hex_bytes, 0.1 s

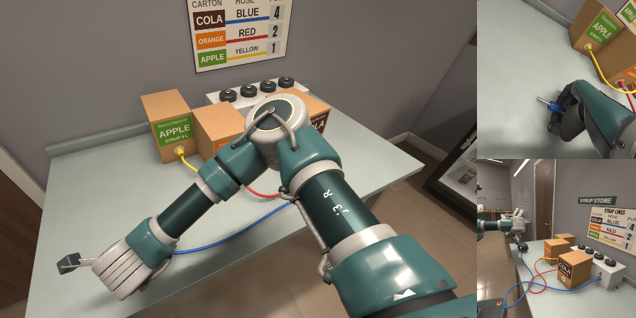R -216 551 240, -9 100 -1, -8 0 100, 7, tips 18 31 106, 18 60 108, 7 44 75, -10 40 66, -21 39 60. Base. Head -11 43. Camera 1407, 0 68 73, 100 0 0

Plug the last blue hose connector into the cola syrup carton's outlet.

800800800800800800FFF80983A7E380D7CB7D58007FF7F08008007F2800800800800800800800800
